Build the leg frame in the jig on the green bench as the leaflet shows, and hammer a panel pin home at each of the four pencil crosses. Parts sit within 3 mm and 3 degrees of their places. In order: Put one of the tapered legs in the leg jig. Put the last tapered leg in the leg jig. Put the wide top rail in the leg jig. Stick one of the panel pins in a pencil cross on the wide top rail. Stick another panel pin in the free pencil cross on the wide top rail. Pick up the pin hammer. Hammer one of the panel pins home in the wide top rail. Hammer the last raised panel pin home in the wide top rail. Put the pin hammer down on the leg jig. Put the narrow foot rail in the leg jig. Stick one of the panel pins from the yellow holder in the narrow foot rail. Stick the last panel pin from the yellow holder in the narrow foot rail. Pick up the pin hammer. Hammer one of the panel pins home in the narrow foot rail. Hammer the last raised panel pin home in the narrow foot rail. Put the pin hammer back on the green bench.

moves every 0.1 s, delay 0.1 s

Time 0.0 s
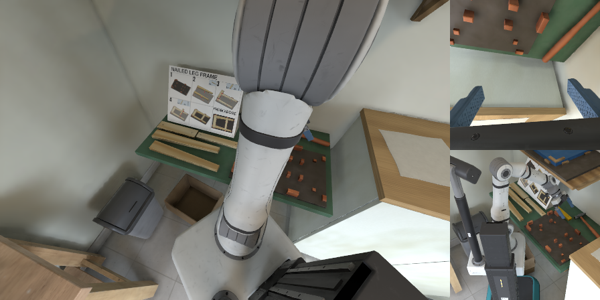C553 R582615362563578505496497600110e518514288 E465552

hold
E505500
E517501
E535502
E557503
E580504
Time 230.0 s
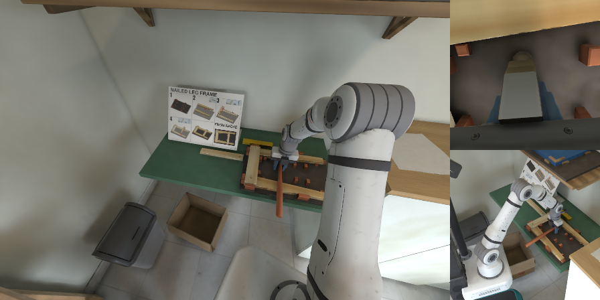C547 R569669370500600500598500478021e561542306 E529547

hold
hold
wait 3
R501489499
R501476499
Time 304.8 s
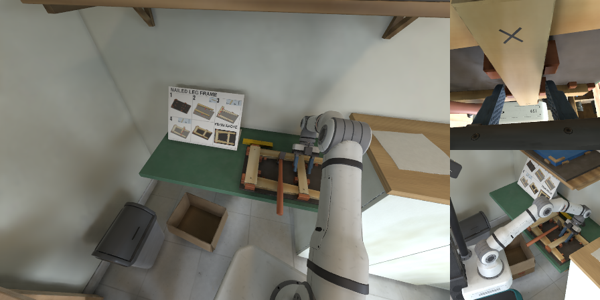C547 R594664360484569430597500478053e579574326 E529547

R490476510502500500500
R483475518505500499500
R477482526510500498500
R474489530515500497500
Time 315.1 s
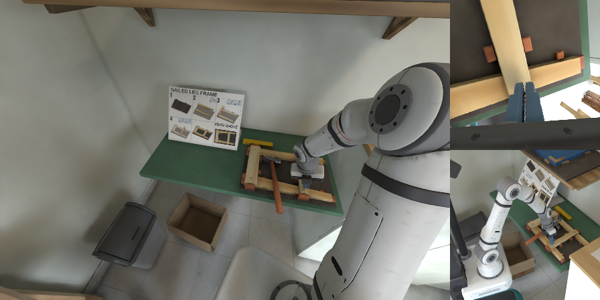C547 R591659339531595496589470467002e561527286 E529547

hold
R504507499498500495500
R504507499496500491500
R503507500495500488500
R504507500495500488500
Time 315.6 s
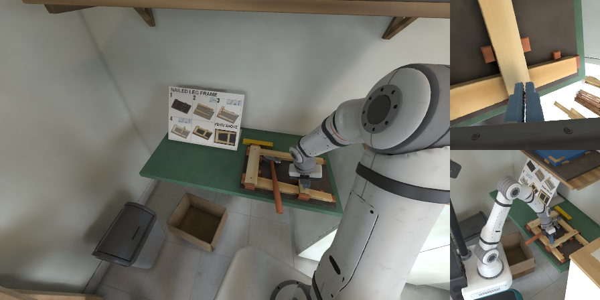C547 R591658339540591493586460468002e559529289 E529547

R504508499496500488500
R505508499496500488500
R505508499495500488500
R505508499495500489500
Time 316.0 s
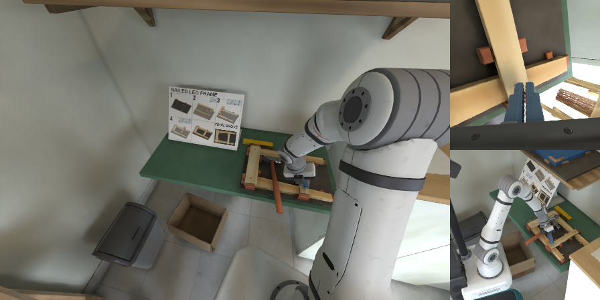C547 R591658339554583488578445471002e555532294 E529547

R506508499497500492500
hold
R503503499
hold
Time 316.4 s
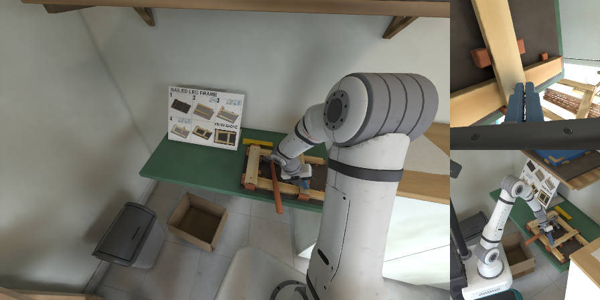C547 R592660339560578486574438472002e554534297 E529547

hold
hold
hold
hold
R500497500
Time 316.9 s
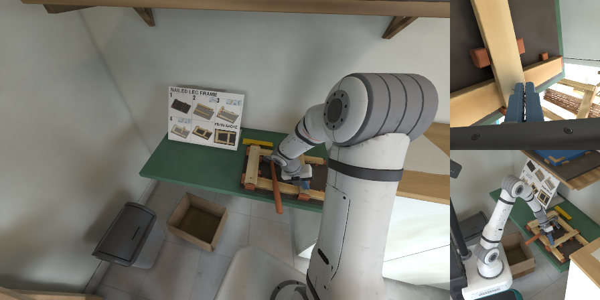C547 R592660338560579485574439472002e554534297 E529547

R499494500500500501500
R499490500500500503500
R500488501501501506500
R500491501502501511500
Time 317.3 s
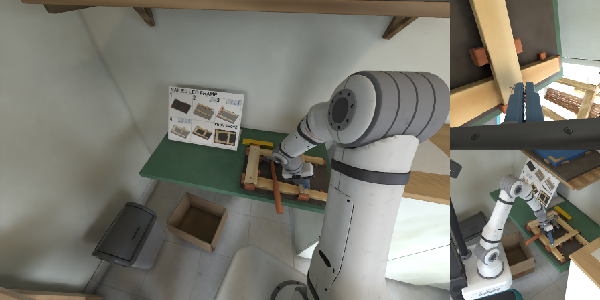C547 R592657339557581486576442472002e555532294 E529547

R499496501503501516500
R499499501504501518500
R498499501504501518500
R498499501504501518500
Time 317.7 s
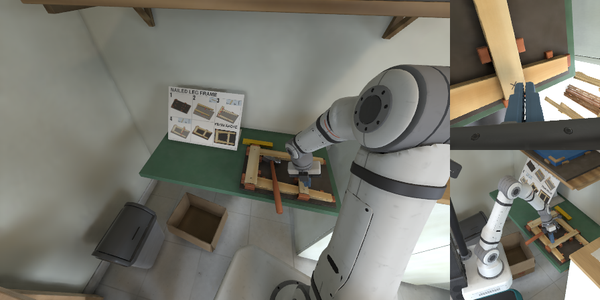C547 R591656339536593489587463468002e559528287 E529547

R498499502504501518500
R499499502504501518500
R500499501504501518500
R500500501504501516500
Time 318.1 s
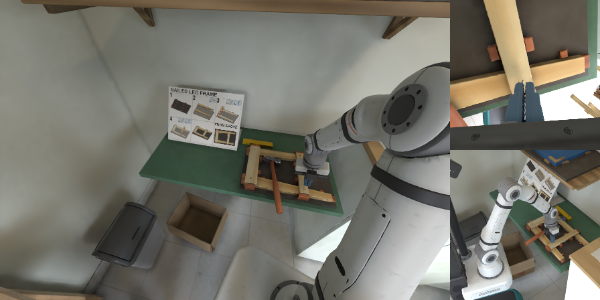C547 R590656340511599494593487466002e565527283 E529547

R500502502504500513500
R499502501502500508500
hold
R499500500
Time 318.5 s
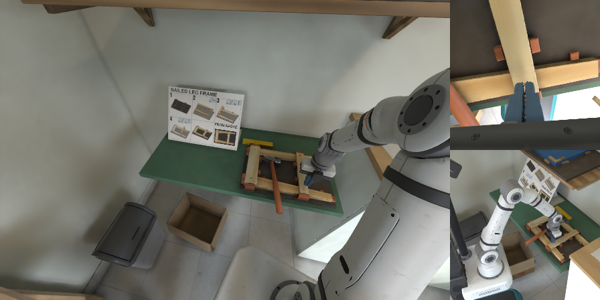C547 R590656340499600498594500465002e568527283 E529547

hold
R500501500
R499504497498500501500
R497507495497500501500
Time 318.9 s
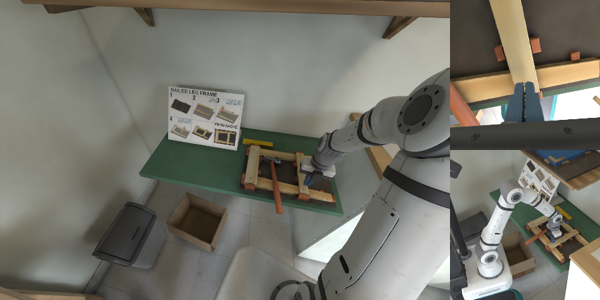C547 R589657340498600497594500465002e568527283 E529547

R497507497
R499506499499500500500
R500503500
R500503500
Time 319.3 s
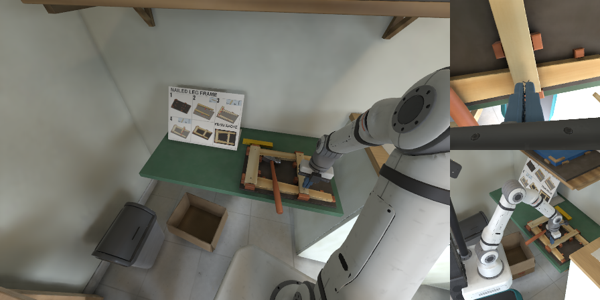C547 R589659339498600495594500465002e569528285 E529547

hold
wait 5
R501504499500500499500
R502504498498500494500
R504504498496500489500
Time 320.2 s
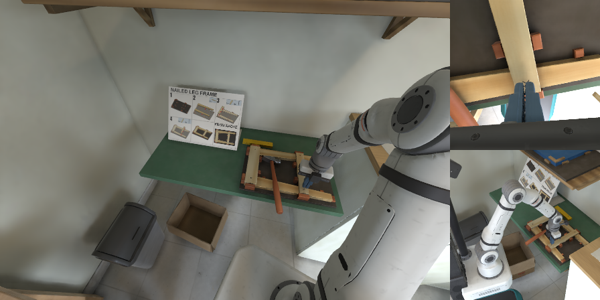C547 R589659339498600495594500465002e569528285 E529547

R503504499496500491500
hold
R502504499
R502504499500500499500
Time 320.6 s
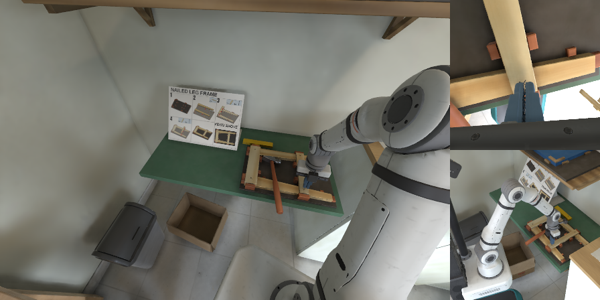C547 R590659339508599490593489465001e567528287 E529547

hold
hold
R502505498497500493500
R503506498495500487500
